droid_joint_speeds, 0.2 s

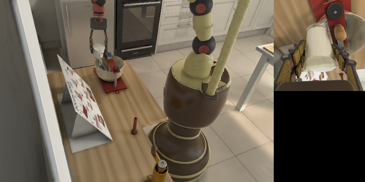R joints 8 18 22 83 22 63 57, 630 15 195, -5 34 -94, -97 -24 -4, 63. Torso joints 148. Base. Camera 344 1164 912, 3 -75 -66, -99 -10 7

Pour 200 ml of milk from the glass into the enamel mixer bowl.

[-0.15, -0.20, 0.05, 0.17, -0.29, -0.35, 0.21, 0.60, 0.000, 0.000, 0.000, 0.00]
